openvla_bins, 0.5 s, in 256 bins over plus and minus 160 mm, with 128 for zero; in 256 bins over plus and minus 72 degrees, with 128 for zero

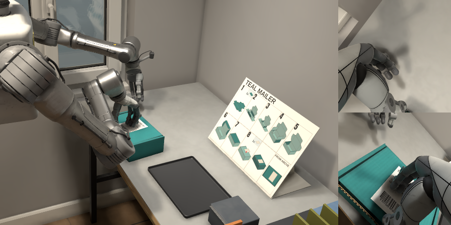R -183 44 1798, -17 90 41, 68 -19 71, 50, tips 13 15 133, 24 80 135, 6 82 135, -12 82 131. L -128 -67 2000, 12 99 -7, 6 -8 -99, 54, tips 13 -16 134, 25 -86 135, 7 -85 135, -12 -86 131. Base. Camera 1775, 8 -87 -50

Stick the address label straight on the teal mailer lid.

123 130 123 128 128 128 199 126 118 128 128 145 127 129 144 128 128 139 128 128 128 128 128 128 128 132 128 128 128 128 128 128 128 128 128 128 128 128 128 128 128
